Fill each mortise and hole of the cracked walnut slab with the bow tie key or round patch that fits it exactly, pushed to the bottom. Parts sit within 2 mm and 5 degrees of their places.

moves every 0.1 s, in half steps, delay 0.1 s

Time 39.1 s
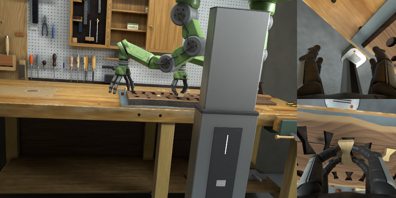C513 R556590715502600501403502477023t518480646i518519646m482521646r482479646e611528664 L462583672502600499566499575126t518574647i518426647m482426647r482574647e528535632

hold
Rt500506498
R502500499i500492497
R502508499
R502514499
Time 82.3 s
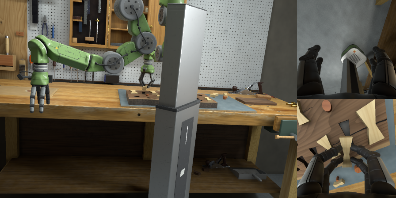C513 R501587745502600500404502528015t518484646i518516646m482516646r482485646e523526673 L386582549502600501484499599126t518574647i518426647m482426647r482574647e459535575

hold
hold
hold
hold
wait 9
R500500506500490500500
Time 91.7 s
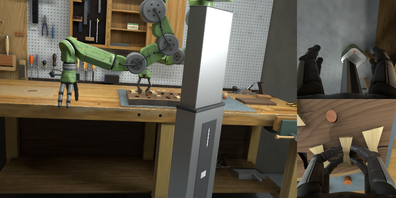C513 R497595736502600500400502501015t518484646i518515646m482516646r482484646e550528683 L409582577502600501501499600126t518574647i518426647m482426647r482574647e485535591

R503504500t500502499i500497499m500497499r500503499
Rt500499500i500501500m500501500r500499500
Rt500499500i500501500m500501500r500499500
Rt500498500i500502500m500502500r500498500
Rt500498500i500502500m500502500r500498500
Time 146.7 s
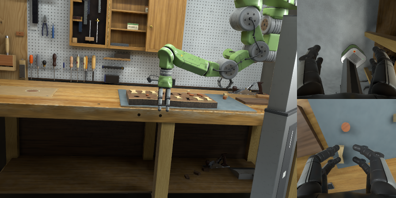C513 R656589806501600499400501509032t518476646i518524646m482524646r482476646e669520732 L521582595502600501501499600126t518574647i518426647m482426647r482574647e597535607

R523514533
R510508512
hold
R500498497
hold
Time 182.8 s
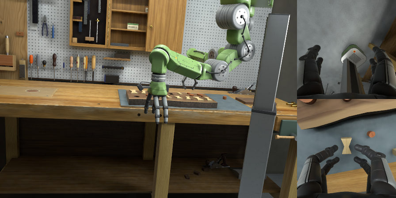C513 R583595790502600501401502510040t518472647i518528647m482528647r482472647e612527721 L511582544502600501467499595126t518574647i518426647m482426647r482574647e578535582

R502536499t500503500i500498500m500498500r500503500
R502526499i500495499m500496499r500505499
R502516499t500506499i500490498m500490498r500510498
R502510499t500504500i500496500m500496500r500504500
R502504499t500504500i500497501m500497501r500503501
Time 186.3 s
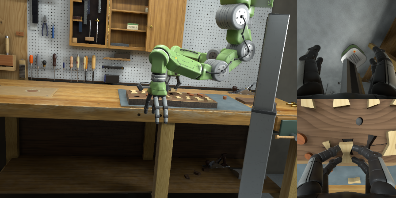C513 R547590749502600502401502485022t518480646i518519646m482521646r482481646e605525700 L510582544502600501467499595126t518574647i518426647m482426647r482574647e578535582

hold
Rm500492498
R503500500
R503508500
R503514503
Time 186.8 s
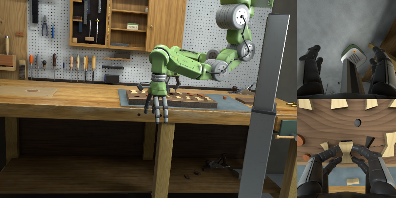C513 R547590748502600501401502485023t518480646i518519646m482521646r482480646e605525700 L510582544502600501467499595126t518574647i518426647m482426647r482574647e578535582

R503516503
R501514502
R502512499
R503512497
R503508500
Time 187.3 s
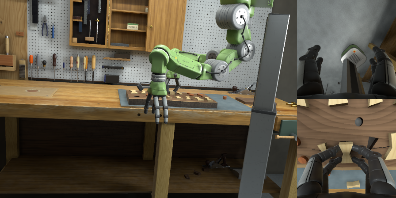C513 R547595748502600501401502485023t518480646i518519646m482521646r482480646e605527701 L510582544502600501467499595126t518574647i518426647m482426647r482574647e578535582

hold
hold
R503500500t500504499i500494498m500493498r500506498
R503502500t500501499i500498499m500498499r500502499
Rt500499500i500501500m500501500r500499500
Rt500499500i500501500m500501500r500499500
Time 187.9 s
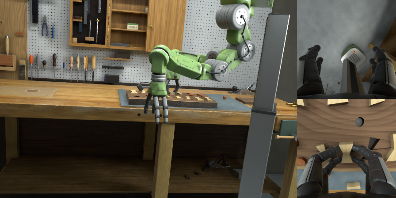C513 R547595748502600501401502485025t518479646i518520646m482522646r482479646e605527701 L510582544502600501467499595126t518574647i518426647m482426647r482574647e578535582

Rt500498500i500502500m500502500r500498500
Rt500497500i500503500m500502500r500498500
Rt500495500i500507500m500505500r500494500
Ri500508500m500506500
Ri500508500m500506500
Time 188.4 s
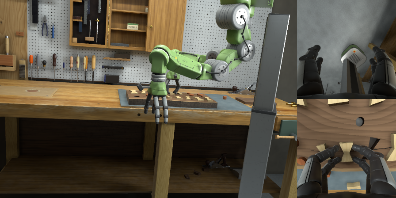C513 R547595749502600501401502485033t518475646i518524646m482525646r482475646e605527701 L510582544502600501467499595126t518574647i518426647m482426647r482574647e578535582

Ri500506500
R500492500t501499501i500504501
R500484500m500502501
R501476502i500499500m500499500
R503472500t500503500i500497500m500498500r500503500
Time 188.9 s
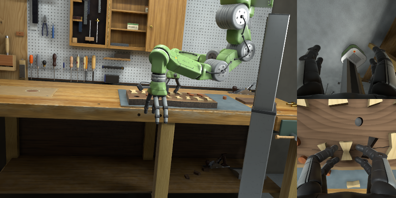C513 R546593749502600501401502485043t519472647i518531647m482530647r482473647e605527701 L510582544502600501467499595126t518574647i518426647m482426647r482574647e578535582

R505474506500498500500t500505500i500495500m500495500r500504500
R509478516t500504500i500495500m500495500r500504500
R516482537500496500500i500495500m500495500
R521488556500494500500t500503499i500496499m500496499r500504499
R530492575500492500500t499500500i500498500m500498500r500501500
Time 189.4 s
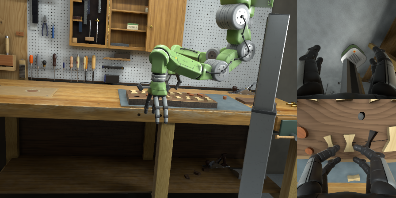C513 R549587756501600501402502482031t519478647i518524646m482523646r482477646e604524704 L510582544502600501467499595126t518574647i518426647m482426647r482574647e578535582

R534496586500488500500t500499500
R537500592500488500500
R536506588502490499500r500499500
R532512578503490500500
R527516566503492500500
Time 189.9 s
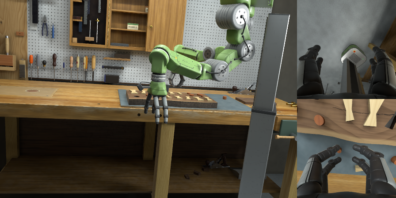C513 R558588778502600501404502473031t519477647i518523647m482523646r482478646e602523715 L510582544502600501467499595126t518574647i518426647m482426647r482574647e578535582

R521516546503494500500
R512514529
R505510512
hold
hold
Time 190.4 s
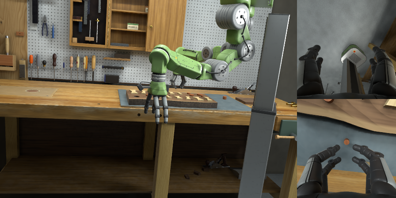C513 R561592787502600501405502469031t519477647i518523647m482523646r482477646e601523723 L510582545502600501467499595126t518574647i518426647m482426647r482574647e578535582

hold
hold
hold
R502518499
R503538497
R503544497500498500500
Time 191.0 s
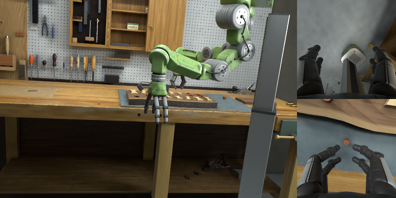C513 R561595787502600502405502469031t519477647i518523647m482523646r482477646e601524723 L510582544502600501467499595126t518574647i518426647m482426647r482574647e578535582

R502540499
R503530500
R502518499
R502508499
hold
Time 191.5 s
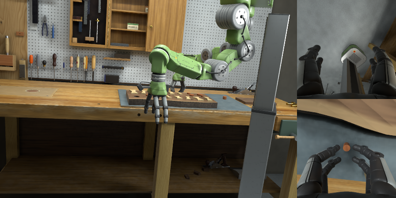C513 R562603787502600501405502469031t519477647i518523647m482523646r482477646e601526724 L510582545502600501467499595126t518574647i518426647m482426647r482574647e578535582

hold
Rt500503500i500497500m500498500r500502500
Rt500508500i500492500m500492500r500508500
Rt500512500i500488500m500489500r500511500
Rt500502499i500496499m500496499r500503499
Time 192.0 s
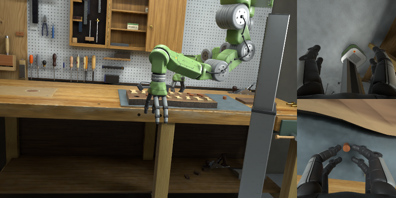C513 R562603787502600502405502469017t519484647i518517647m482516647r482483646e601526724 L510582544502600501467499595126t518574647i518426647m482426647r482574647e578535582

Rt500504499i500493498m500493498r500507498
Rt500504498i500493497m500495498
Rt500506498m500495498
Rm500497499r500503499
hold
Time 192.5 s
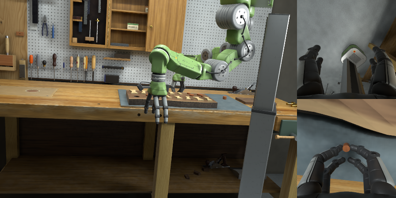C513 R562603787502600502405502469014t519485646i518515646m482509644r482490645e601526724 L510582544502600501467499595126t518574647i518426647m482426647r482574647e578535582

R502494499
R502488499
R502470499
R502454499
R502444499
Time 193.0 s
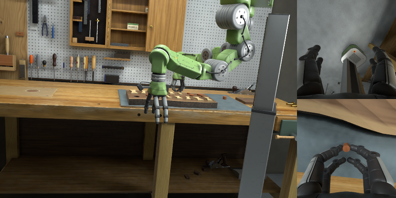C513 R561599787501600502405502469014t519485646i518515646m482509644r482491644e601526723 L510582545502600501467499595126t518574647i518426647m482426647r482574647e578535582

R502444499
R502464499
hold
hold
hold
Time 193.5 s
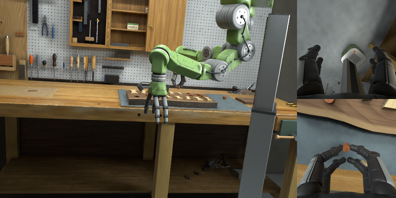C513 R561590787502600502405502469014t519485646i518515646m482509644r482491644e602522723 L510582544502600501467499595126t518574647i518426647m482426647r482574647e578535582

R495492478498496501500
R485484455500490500500
R474486427500482500500
R465490406500476500500
R457494392500474500500
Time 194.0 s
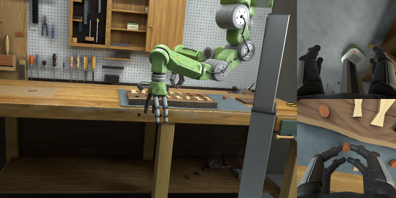C513 R556588773501600502410502457014t519485646i518515646m482509644r482491644e603524713 L511582544502600501467499595126t518574647i518426647m482426647r482574647e578535582

R455498383499472498500
R454502379497470500500
R455504380497468500500
R460508395497472500500
R466510411498478501500
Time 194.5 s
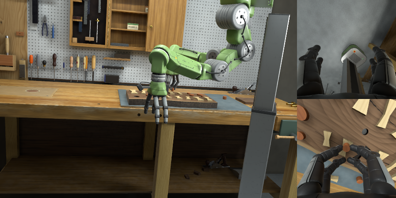C513 R543588743501600503424503435014t519485646i518515646m482509644r482491644e605526698 L510582544502600501467499595126t518574647i518426647m482426647r482574647e578535582

R477510436498484501500
R486508459497490500500
R494506481
R499502496498498501500
hold
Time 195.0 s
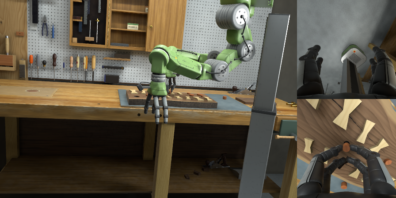C513 R539590733501600502430502428014t519485646i518515646m482509644r482491644e605527695 L510582544502600501467499595126t518574647i518426647m482426647r482574647e578535582

hold
R503506500
R503514500
R501516502
R501514502
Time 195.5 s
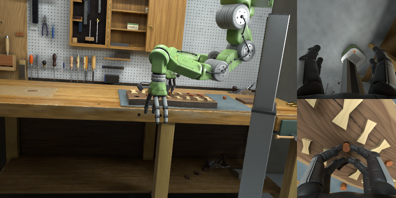C513 R539592733500600502430502428014t519485646i518515646m482509644r482491644e604528695 L510582544502600501467499595126t518574647i518426647m482426647r482574647e578535582

R502512499
R502510499
R502506499
hold
hold
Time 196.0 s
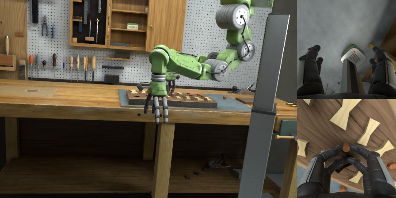C513 R539595733500600502430502428014t519485646i518515646m482509644r482491644e604529695 L510582544502600501467499595126t518574647i518426647m482426647r482574647e578535582

R503502500t500503499i500495499
Rt500501500i500498500
Rt500499500i500501500m500501500r500499500
Rt500499500m500502500r500498500
Rt500498500i500502500m500503500r500497500
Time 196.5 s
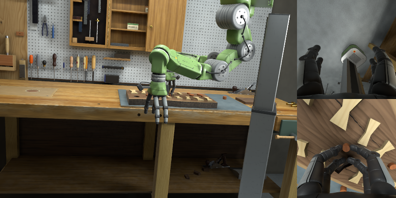C513 R539595733500600502430502428016t519484646i518516646m482509644r482490644e604529695 L510582544502600501467499595126t518574647i518426647m482426647r482574647e578535582

Rt500498500i500503500m500503500r500497500
Rt500494500i500507500m500508501r500493501
Ri500508500m500509502r500492502
Ri500507500m500508502r500492502
Rt500499500i500505500m500505501
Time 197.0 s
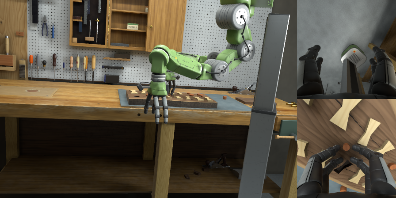C513 R539595733500600502430502428028t519478646i518522646m482518645r482482645e604529695 L510582544502600501467499595126t518574647i518426647m482426647r482574647e578535582

R503492500m500503501r500497501
R501484502
R503476500i500498500r500499500
R504472499t500497500i500500501m500504500r500495500
R511474504500502500500t500495500i500502500m500506500r500494500
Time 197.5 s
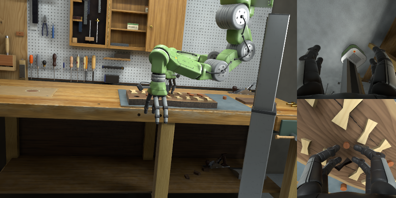C513 R539591733500600502430501428032t519477647i518525646m482522647r482478647e605528695 L510582544502600501467499595126t518574647i518426647m482426647r482574647e578535582

R522478513500506500500i500503500
R542484527500514500500r500497500
R564488540500520500500t500499500
R585494551500528500500m500501500
R600498559499532498500e541508496
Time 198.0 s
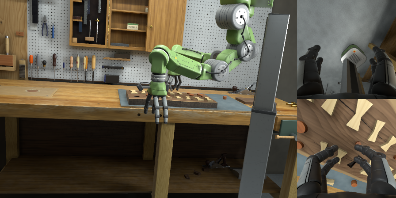C513 R550587739500600502422501437039t519472647i518528646m482527647r482472647e610526694 L510583544502600501467499595126t518574647i518426647m482426647r482574647e578535582

R607500564500534497500
R606500562502534499500
R607500561502534499500
R607500561502534499500
R607498561502534499500
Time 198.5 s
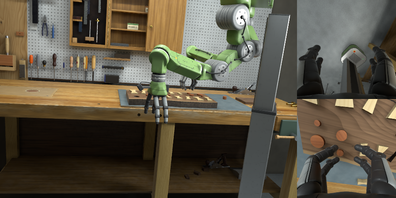C513 R581587757500600502405501468040t519472647i518528646m482528647r482472647e621527692 L510582544502600501467499595126t518574647i518426647m482426647r482574647e578535582

R612500560500534497500
R612500560500534497500
R612500557502534499500
R611500555502534499500
R611500553500536497500
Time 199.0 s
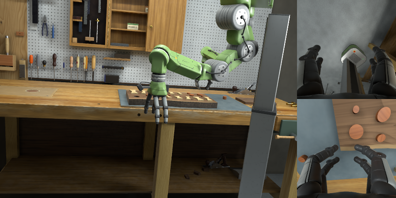C513 R608587770501600501400501497040t519472647i518528646m482528647r482472647e624527696 L510582544502600501467499595126t518574647i518426647m482426647r482574647e578535582

R611498553500536497500
R611500553502534499500
R611504553502534499500
R611506550502534499500
R600510543502530499500
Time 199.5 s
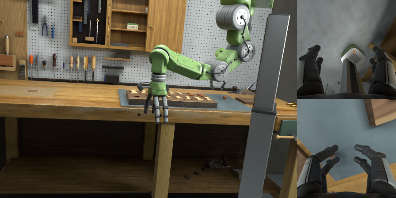C513 R637588784501600500404501529040t519472647i518528646m482528647r482472647e630526707 L510582544502600501467499595126t518574647i518426647m482426647r482574647e578535582

R584516536502524499500
R560518527503518497500
R536514517503512497500
R516506507
R504500502
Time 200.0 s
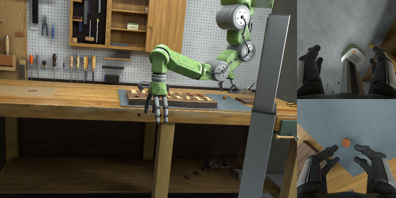C513 R654592791501600500411501546040t519472647i518528646m482528647r482472647e637526718 L511582545502600501467499595126t518574647i518426647m482426647r482574647e578535582

hold
hold
Re500510503
R502500499
R502510499e500494503
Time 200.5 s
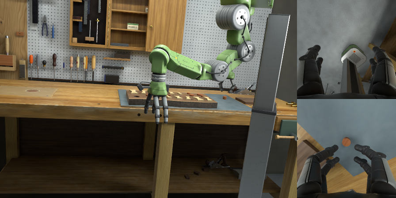C513 R654592791502600500411501546040t519472647i518528646m482528647r482472647e637527718 L511582545502600501467499595126t518574647i518426647m482426647r482574647e578535582

R502526499
R502538499
R500542500500500500500
R501534502t500501500i500499500m500498500r500502500
R502524499t500505499i500493499m500493499r500507499
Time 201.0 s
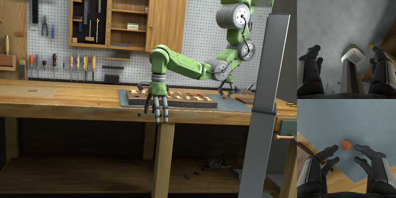C513 R654601792502600500411502546040t519472647i518528646m482528647r482472647e637528719 L511582544502600501467499595126t518574647i518426647m482426647r482574647e578534582

R502512499t500502500i500498500m500498500r500502500
R500504497t500502499i500497499m500497499r500503499
Rt500499500i500501500m500501500r500499500
hold
Rt500504501i500496501m500496501r500504501
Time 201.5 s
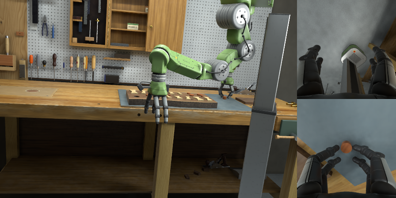C513 R654603791502600500411502546034t519475646i518524646m482524646r482476646e637529719 L511582544502600501467499595126t518574647i518426647m482426647r482574647e578534582

Rt500509501i500492501m500496501r500504501
Rt500504500i500496500m500495500r500505500
Rt500502500m500494500r500506500
Rt500503498i500495498m500495498r500505498
Rt500507498i500490497m500493497r500507497
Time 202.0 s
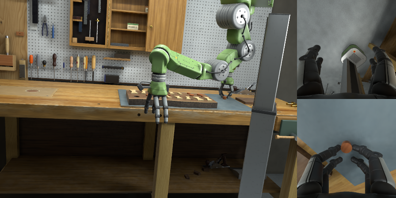C513 R654603791502600500411502546025t519480647i518521647m482517646r482483646e637529719 L511582545502600501467499595126t518574647i518426647m482426647r482574647e578534582

hold
Rm500496499r500504499
R502498499
R502494499
R502480499
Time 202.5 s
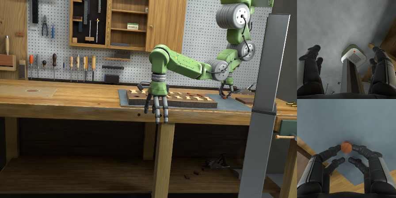C513 R654603791502600500411502546023t519481647i518520646m482512644r482489644e637529719 L511582545502600501467499595126t518574647i518426647m482426647r482574647e578534582

R500460497
R500446497
R502440499
R502454499
R502478499
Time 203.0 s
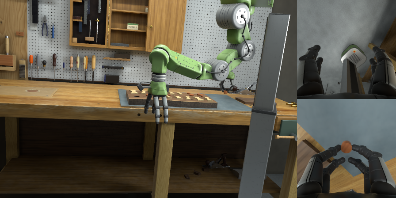C513 R654590791502600501411502546023t519481647i518520646m482511644r482489644e637524718 L511582544502600501467499595126t518574647i518426647m482426647r482574647e578534582

hold
hold
hold
hold
hold
R499498496
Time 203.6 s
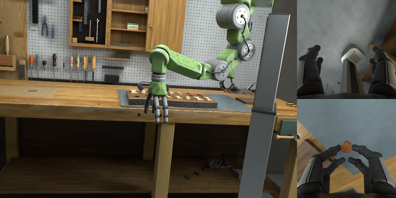C513 R654590792502600500411502546023t519481647i518520646m482511644r482489644e637524718 L511582545502600501467499595126t518574647i518426647m482426647r482574647e578534582

hold
hold
hold
R482492492500502500500
R458486481500506500500
R433486471500510500500
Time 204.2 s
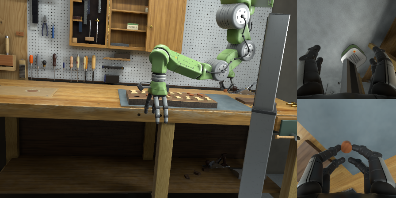C513 R651589790502600500412502547023t519481647i518520646m482511644r482489644e635524715 L511582545502600501467499595126t518574647i518426647m482426647r482574647e578534582

R414492461500512500500
R397496454500514500500
R388496449498516501500
R384498444498516501500
R384500441498516501500
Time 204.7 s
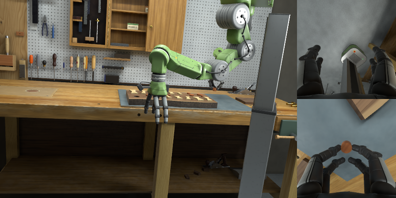C513 R624587779503600500419502558023t519481647i518520646m482511644r482489644e627523702 L510582544502600501467499595126t518574647i518426647m482426647r482574647e578534582

R386500440498516501500
R387498439500516503500
R390498439500516503500
R390498436497516503500
R390500433497516503500
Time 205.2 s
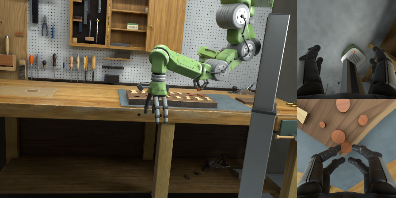C513 R596587765503600501427502568023t519481647i518520646m482511644r482489644e623521694 L510582544502600501467499595126t518574647i518426647m482426647r482574647e578534582

R389500432500516503500
R392500429500516503500
R392500426498516501500
R394500425497516503500
R395500424498516504500
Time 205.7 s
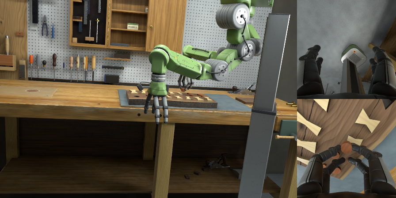C513 R562587744503600500439502580023t519481647i518520646m482511644r482489644e616520692 L510582544502600501467499595126t518574647i518426647m482426647r482574647e578534582

R397500422500516503500
R397498420498516501500
R399498418498516501500
R401498419500516503500
R402500416500516503500
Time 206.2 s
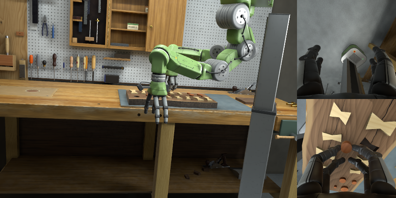C513 R536587725503600500451502587023t519481647i518520646m482511644r482489644e605518693 L510582544502600501467499595126t518574647i518426647m482426647r482574647e578534582

R406502415497514503500
R417504424497514503500
R433506437500512503500
R453508454500508503500
R471508472
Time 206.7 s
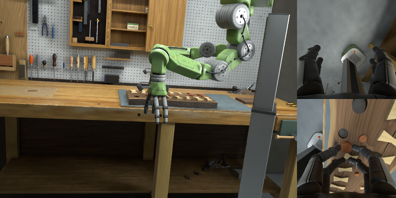C513 R511588704503600499463502593023t519481647i518520646m482511644r482489644e585515690 L510583544502600501467499595126t518574647i518426647m482426647r482574647e578534582

R488504486498502501500
hold
R501500502500500503500
R501498502500500503500
hold
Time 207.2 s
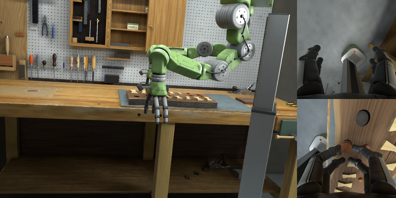C513 R508589701502600499465502593023t519481647i518520646m482511644r482489644e584515689 L510582544502600501467499595126t518574647i518426647m482426647r482574647e578534582

R504500502
R504510505
R504516505e498514501
R503516503
R504514502
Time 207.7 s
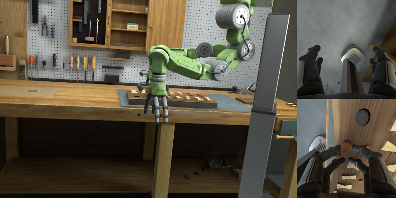C513 R508592702502600499465502594023t519481647i518520646m482511644r482489644e584517689 L510583544502600501467499595126t518574647i518426647m482426647r482574647e578535582

R504512502
R504512502
R503506500
hold
hold
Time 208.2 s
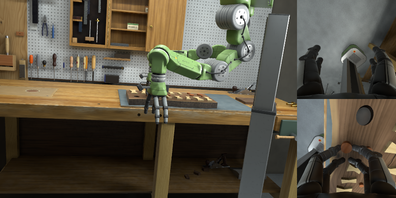C513 R508595702502600499465502594023t519481647i518520646m482511644r482489644e584518689 L510583544502600501467499595126t518574647i518426647m482426647r482574647e578535582

hold
hold
hold
R505498503
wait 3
R501502502t500503499i500496499
